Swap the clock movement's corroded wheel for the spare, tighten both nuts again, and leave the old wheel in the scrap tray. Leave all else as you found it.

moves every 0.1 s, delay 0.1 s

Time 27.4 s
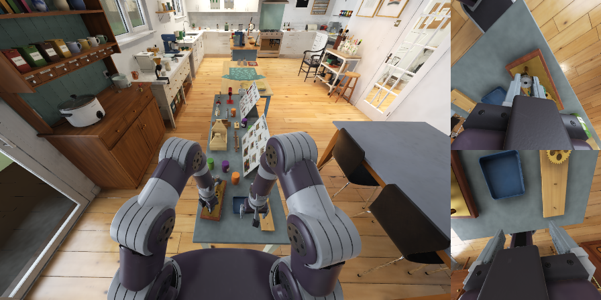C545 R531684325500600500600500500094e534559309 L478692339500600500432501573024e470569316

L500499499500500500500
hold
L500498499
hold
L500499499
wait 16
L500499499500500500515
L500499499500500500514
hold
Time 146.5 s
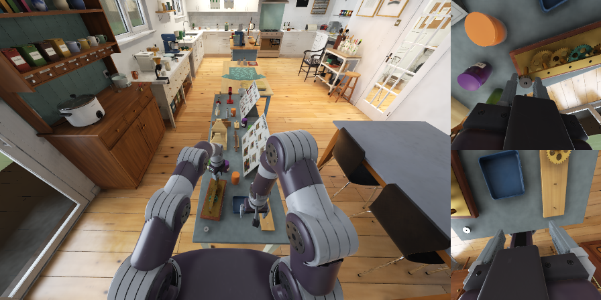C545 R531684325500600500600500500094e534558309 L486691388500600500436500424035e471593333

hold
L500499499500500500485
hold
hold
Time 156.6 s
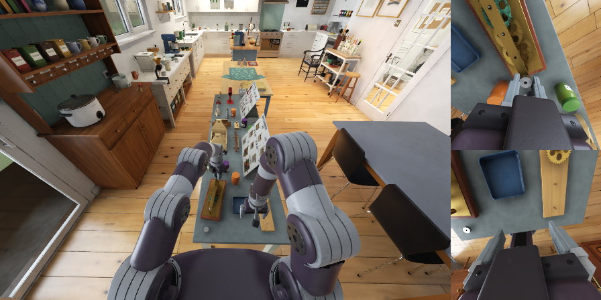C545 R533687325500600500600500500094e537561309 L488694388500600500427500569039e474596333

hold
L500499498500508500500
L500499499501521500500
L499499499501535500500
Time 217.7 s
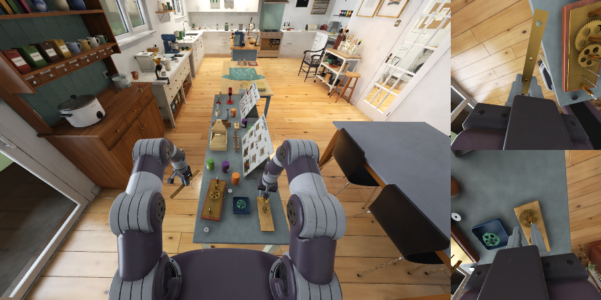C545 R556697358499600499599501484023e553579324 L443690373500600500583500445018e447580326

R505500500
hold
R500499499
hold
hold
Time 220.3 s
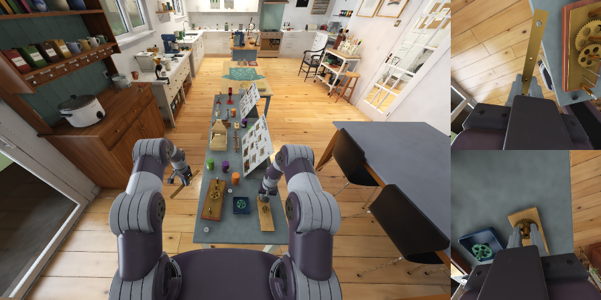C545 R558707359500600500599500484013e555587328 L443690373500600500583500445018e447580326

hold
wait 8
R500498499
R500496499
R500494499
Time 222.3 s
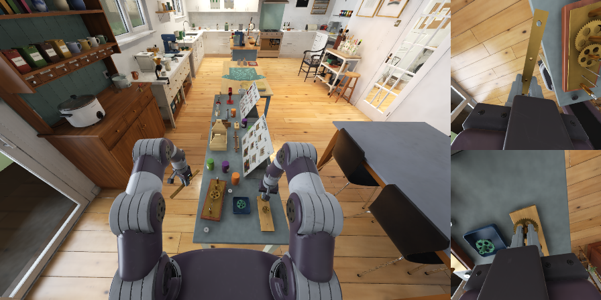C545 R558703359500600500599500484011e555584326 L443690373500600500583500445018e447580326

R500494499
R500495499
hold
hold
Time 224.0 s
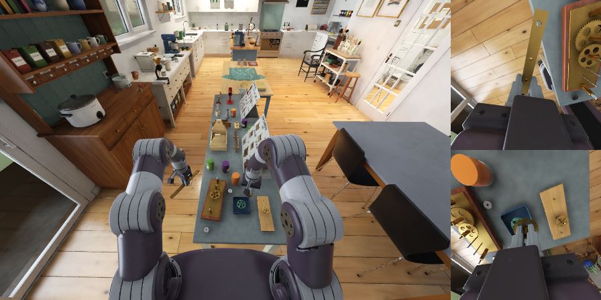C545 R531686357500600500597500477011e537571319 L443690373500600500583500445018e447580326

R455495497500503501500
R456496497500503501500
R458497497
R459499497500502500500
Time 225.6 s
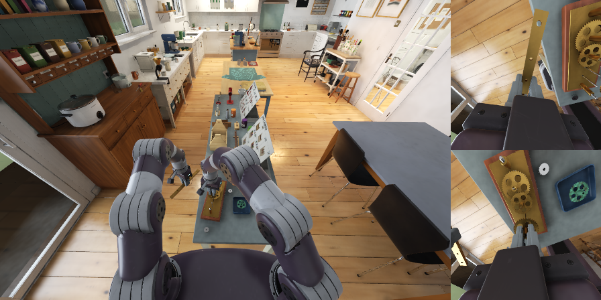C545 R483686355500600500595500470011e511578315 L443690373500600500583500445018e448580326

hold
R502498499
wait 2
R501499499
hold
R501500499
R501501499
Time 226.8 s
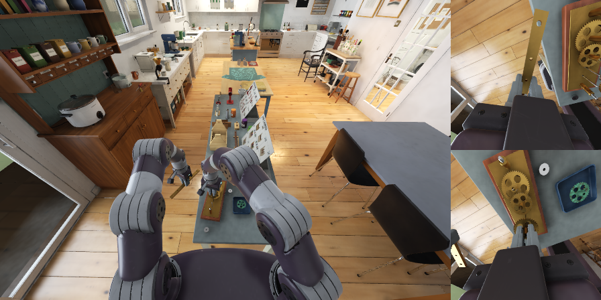C545 R484687355500600500595500470011e511579315 L443690373500600500583500445018e448580326

R501503499
R502503499
R502503499
R501504499
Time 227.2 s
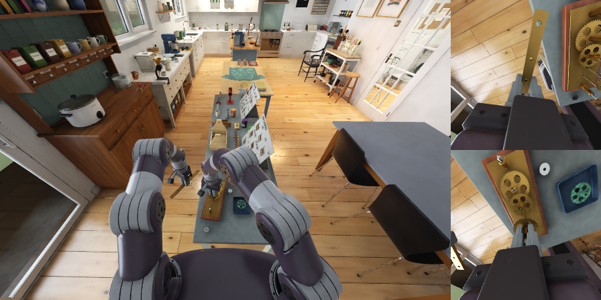C545 R484689355500600499595500470011e510580315 L443690373500600500583500445018e448580326

R501503499
R501503499
R501503499
R501503499
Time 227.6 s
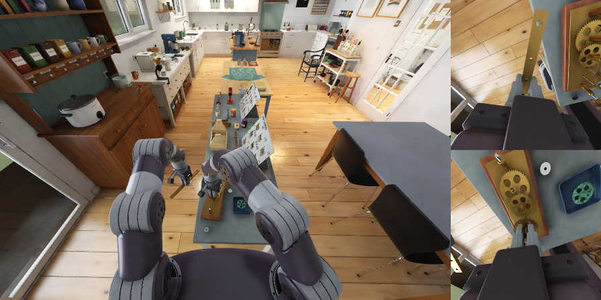C545 R484691355500600500595500470011e510582316 L443690373500600500583500445018e448580326

R501503499
R501503499
R501503499
R501503499
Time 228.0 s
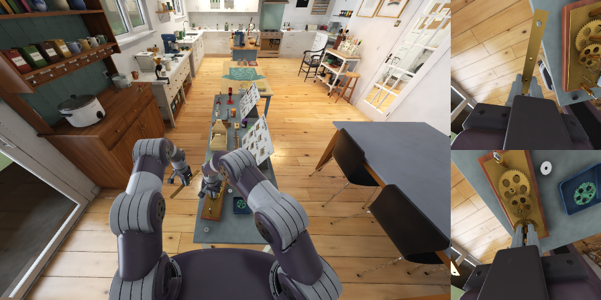C545 R484693355500600499595500470011e510583317 L443690373500600500583500445018e448580326

R501504499
R501503499
R501503499
R501503499
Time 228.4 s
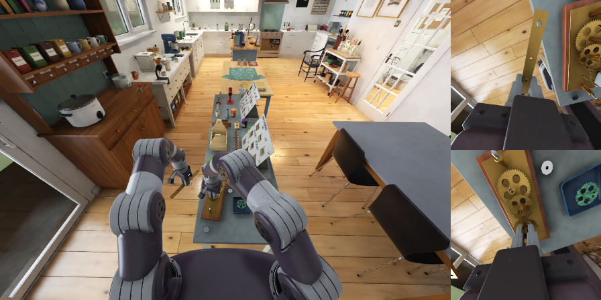C545 R484694355500600500595500470011e509584317 L443690373500600500583500445018e448580326

R501504499
R501503499
R501503499
R501503499
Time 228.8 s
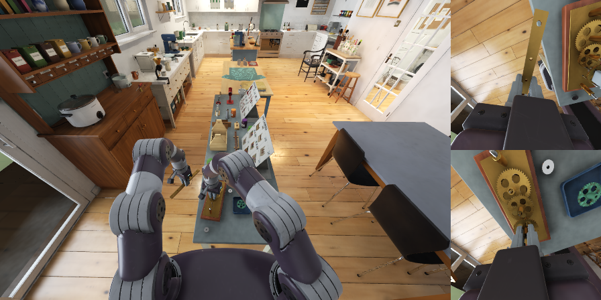C545 R484696355500600500595500470011e509586317 L443690373500600500583500445018e448580326

R501503499
R501503498
R501503498
R501503499
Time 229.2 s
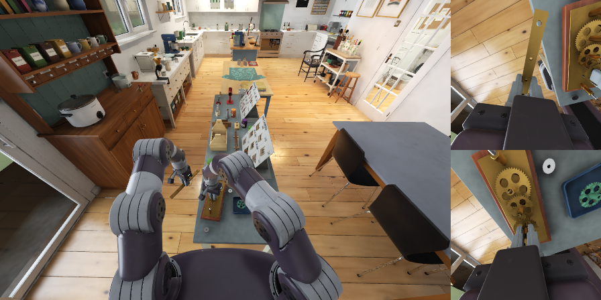C545 R484698355500600499595500470011e509587318 L443690373500600500583500445018e448580326

R501503499
R501503499
R501503499
R501503499
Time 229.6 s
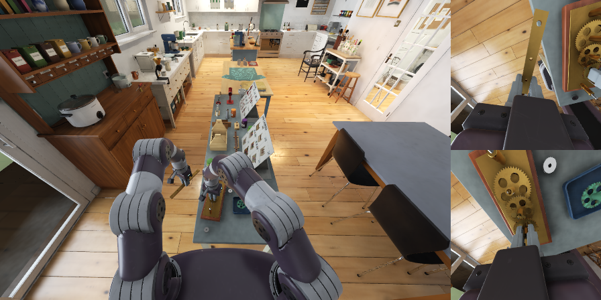C545 R484700355500600500595500470011e509589318 L443690373500600500583500445018e448580326

R501503499
R502504498
R502503499
R501503499
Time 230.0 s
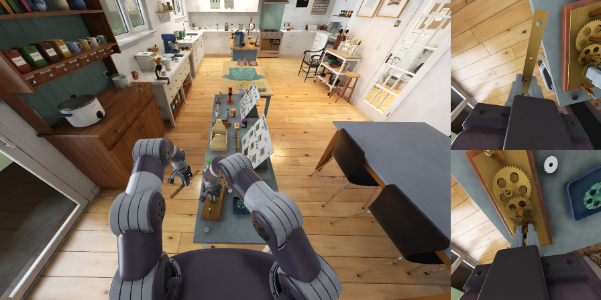C545 R484702355500600500595500470011e508590319 L443690373500600500583500445018e448580326

R501499499
hold
hold
hold
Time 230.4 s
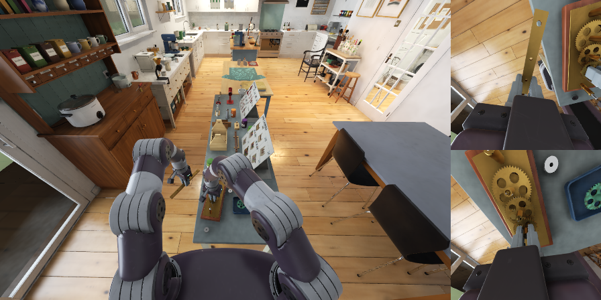C545 R484702355500600500595500470011e508590319 L443690372500600500583500445018e448580326

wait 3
R501500499
hold
R501500499
R501500499
R501501499
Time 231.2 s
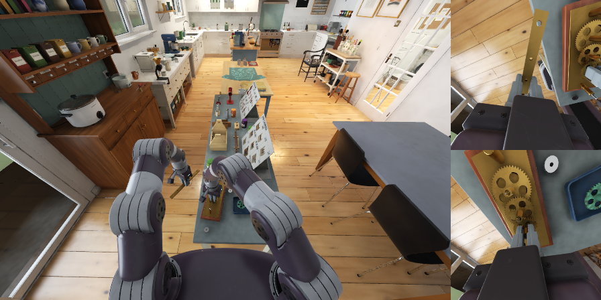C545 R484703355500600500595500470011e508591319 L443690373500600500583500445018e448580326

hold
hold
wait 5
R501500499500500500514
R501500499500500500512
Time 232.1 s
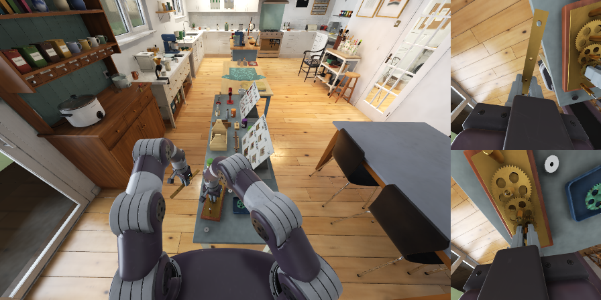C545 R484703355500600500595500470011e508591319 L443690373500600500583500445018e448580326

hold
hold
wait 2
R501494499
R501488499
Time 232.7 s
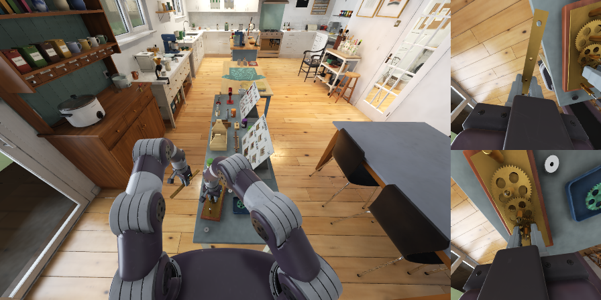C545 R484703355500600499595500470023e508591319 L443690373500600500583500445018e448580326

R501480499
R502474498
R507476498
R515482497500499500500
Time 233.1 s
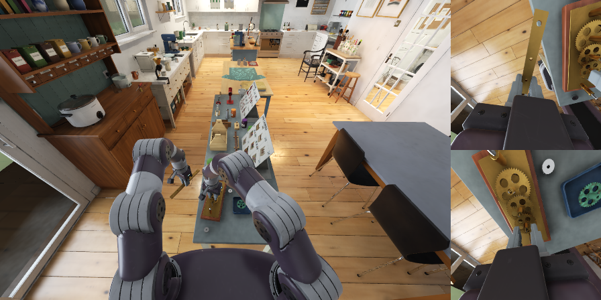C545 R484696355500600500595500470023e509585317 L443690373500600500583500445018e448580326

R528489495500498500500
R539494493500497500500
R542497492
R540498491500498499500
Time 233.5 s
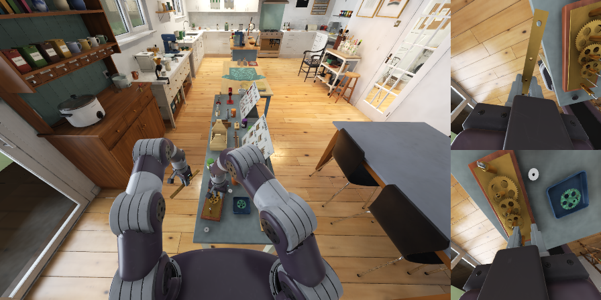C545 R494691354499600500596501472023e516578316 L443690373500600500583500445018e448580326

R538499491500497499500
R537500491
R536501492500498499500
R536501493500498499500
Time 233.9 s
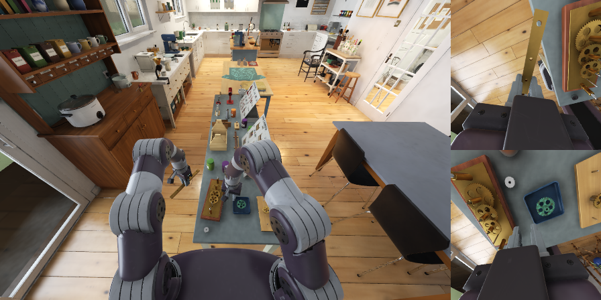C545 R510691350499600500597501475023e525574316 L443690373500600500583500445018e448580326

R537501493500497500500
R537502492
R537502492500498499500
R536502492500498499500
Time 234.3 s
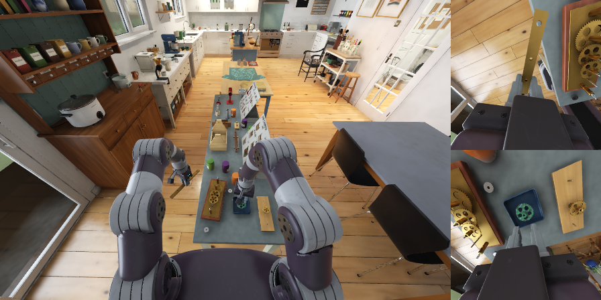C545 R526692348499600500598501479023e534572317 L443690373500600500583500445018e448580326

R536503493500498499500
R535503493500498499500
R535504493
R535505492500498500500
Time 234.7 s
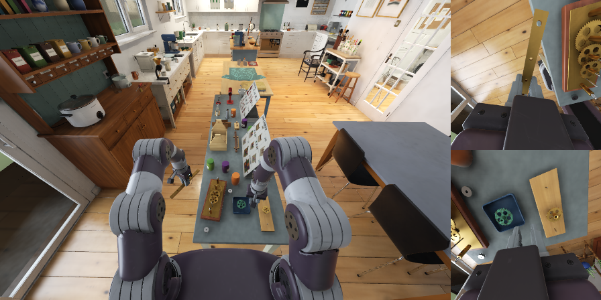C545 R540693345500600500598500482023e543571317 L443690373500600500583500445018e447580326

R533506493
R528507494500499499500
R521506496
R514504497
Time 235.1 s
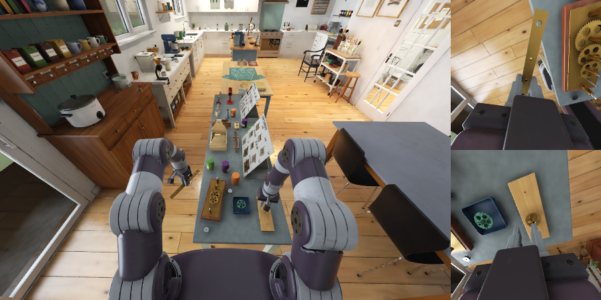C545 R554696342499600500599501484023e552573318 L443690373500600500583500445018e447580326

R507502498
hold
hold
hold
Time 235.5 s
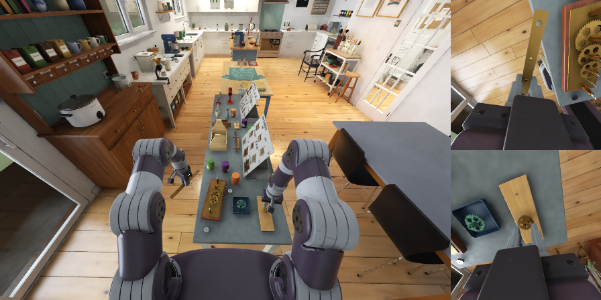C545 R558697342500600500599500484023e555574318 L443690373500600500583500445018e447580326

hold
hold
hold
R499499499
hold
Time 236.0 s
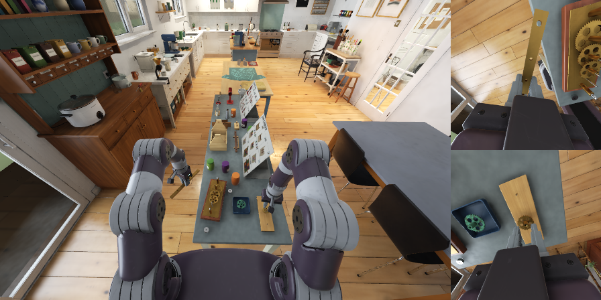C545 R557697342500600500599500484023e555574318 L443690373500600500583500445018e447580326

hold
hold
R500502499
R500505499
R500509499
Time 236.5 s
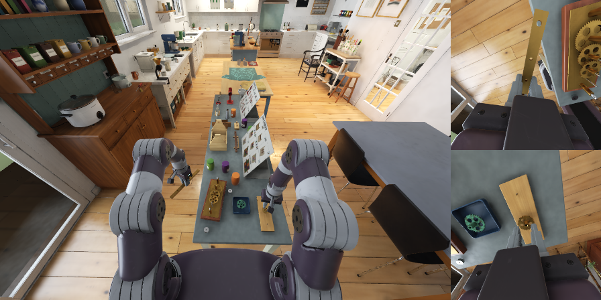C545 R557698342500600500599500484023e555574319 L443690373500600500583500445018e447580326

R500512499500500500503
R500514499
R500514499500500500494
R500510499
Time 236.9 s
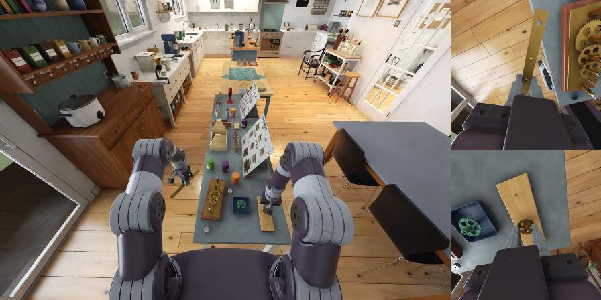C545 R557703342500600499599500484026e555578321 L443690373500600500583500445018e447580326

R500506499
hold
hold
hold
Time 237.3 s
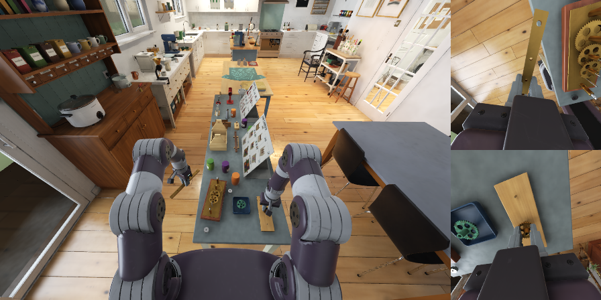C545 R557706342500600500599500484020e555581322 L443690373500600500583500445018e447580326

hold
R501500499
hold
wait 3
R500499499500500500486
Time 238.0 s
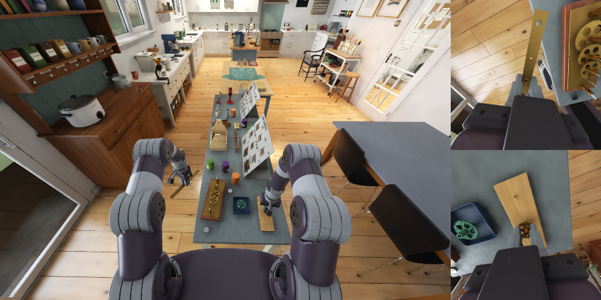C545 R557706342500600500599500484020e555581323 L443690373500600500583500445018e447580326

hold
hold
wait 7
R500498499
R500496499
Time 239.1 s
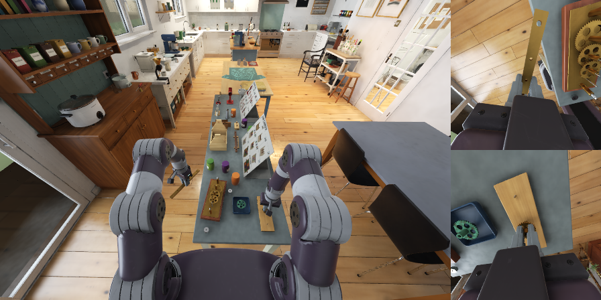C545 R557706342500600499599500484011e555581323 L443690373500600500583500445018e447580326

R500495499
R500494499
R500494499
R500494499
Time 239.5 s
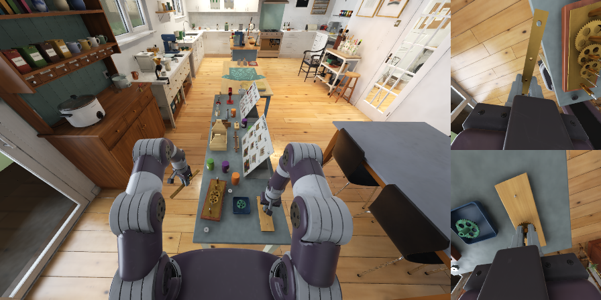C545 R557704342500600499599500484011e555580322 L443690373500600500583500445018e447580326

R500494499
R500494499
R500494499
R500494499
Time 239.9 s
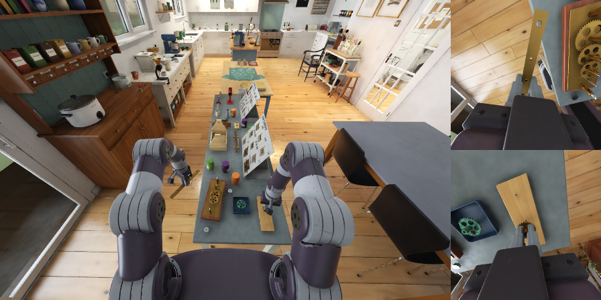C545 R557702342500600500599500484011e555578321 L443690373500600500583500445018e447580326

R500494499
R500494499
R500495499
hold
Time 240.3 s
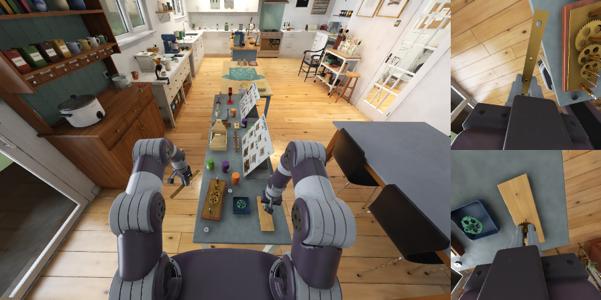C545 R557700342500600500599500484011e555576320 L443690373500600500583500445018e447580326

hold
hold
R497494500
R493488500
R487480500
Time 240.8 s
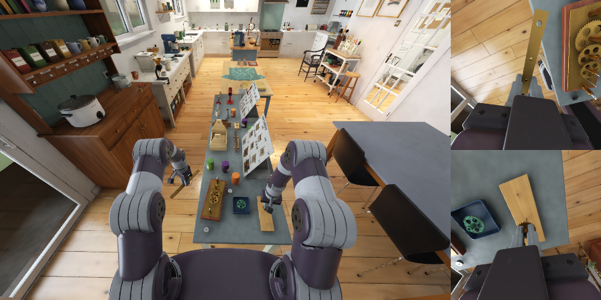C545 R556698342500600500599500484011e554575319 L443690373500600500583500445018e447580326

R481476499
R475478501
R470483502
R466487502
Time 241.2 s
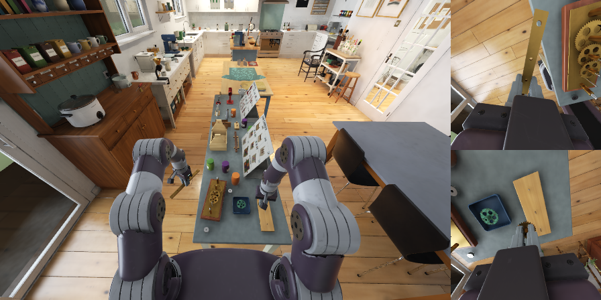C545 R548690343501600500599499484011e549569316 L443690373500600500583500445018e447580327

R463489501
R461491501
R458491502
R457492502
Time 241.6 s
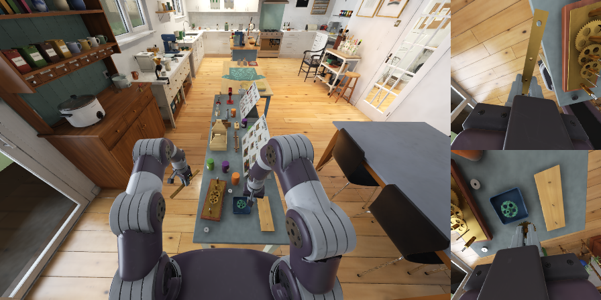C545 R532686344501600500599499484011e539566313 L443690373500600500583500445018e447580326

R457493502
R457495502
R456497502
R457498502
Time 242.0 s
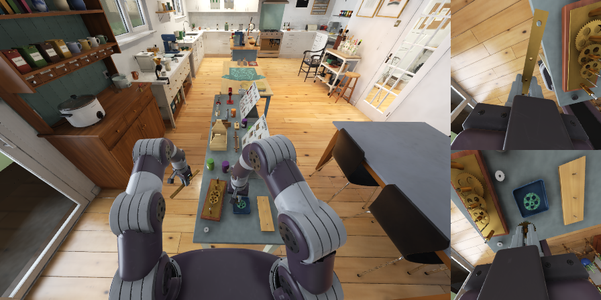C545 R514683345501600500599499484011e528566311 L443690373500600500583500445018e448580326

R457499502
R459501502
R460501503
R463502503
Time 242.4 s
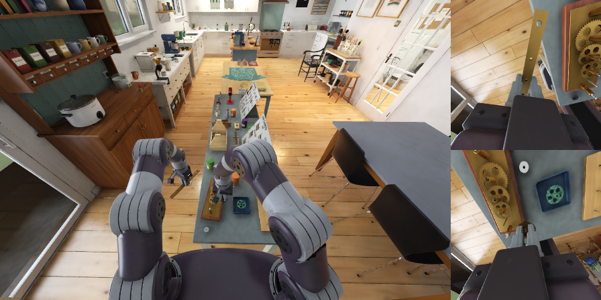C545 R496683346501600499599499484011e518569310 L443690373500600500583500445018e448580326

R467502502
R475502501
R484501501
R493500500
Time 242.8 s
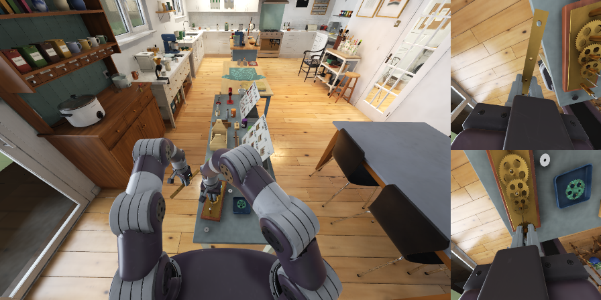C545 R484684347501600499599499484011e511574310 L443690373500600500583500445018e448580326

hold
hold
hold
hold
hold
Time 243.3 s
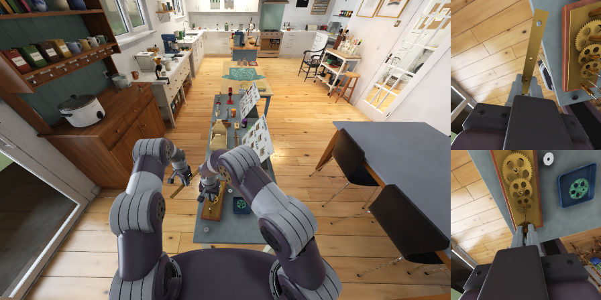C545 R482685347500600499599500484011e510575310 L443690373500600500583500445018e448580326

hold
R502499499
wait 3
R501500499
R501501499
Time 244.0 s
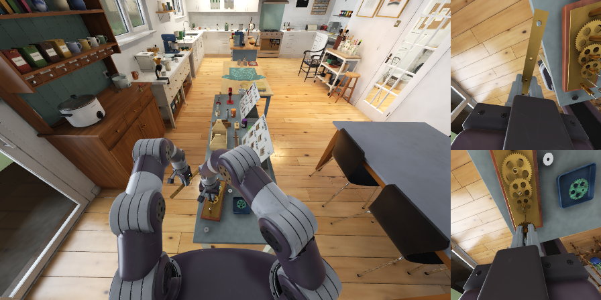C545 R483685347500600499599500484011e510575310 L443690373500600500583500445018e448580326

R501502499
R501502498
R501502498
R501503499
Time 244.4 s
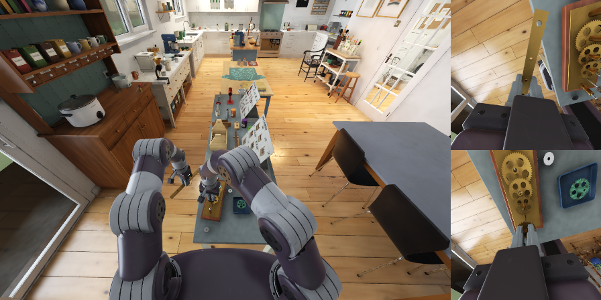C545 R483686347500600500599500484011e510575311 L443690373500600500583500445018e448580326

R501503499
R501503499
R501503499
R501504499
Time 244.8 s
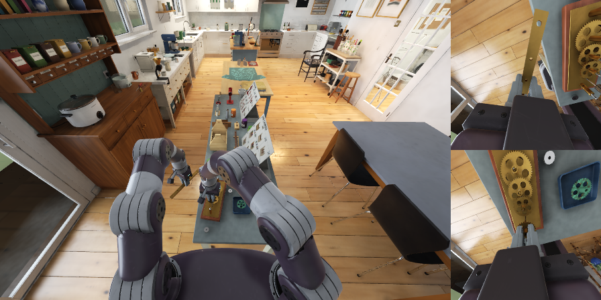C545 R483688347500600499599500484011e509577311 L443690373500600500583500445018e448580326

R501503499
R501503499
R501503499
R501504499
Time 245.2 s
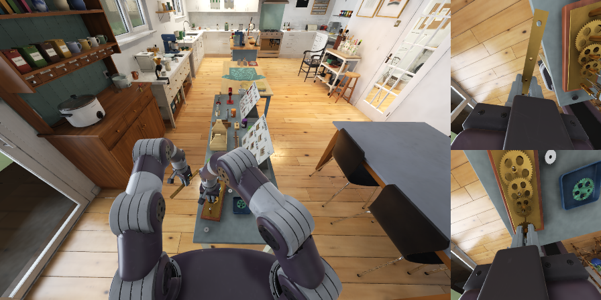C545 R483690347500600499599500484011e509578312 L443690373500600500583500445018e448580326

R501504499
R501504499
R501503499
R501503498
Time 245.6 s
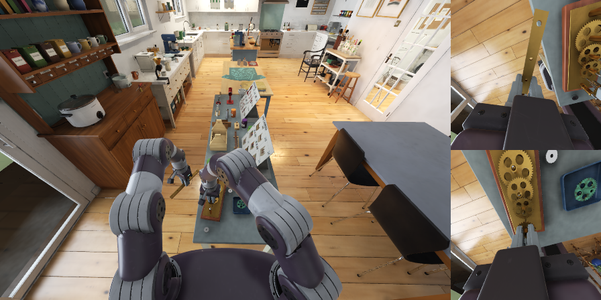C545 R482692347500600499599500484011e508580312 L443690373500600500583500445018e448580326

R501504498
R501504499
R501504499
R501503499
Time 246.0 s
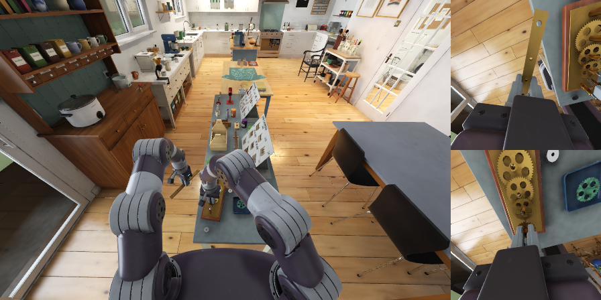C545 R482694347500600499599500484011e508581313 L443690373500600500583500445018e448580326

R501503499
R501503499
R501503499
R501504499
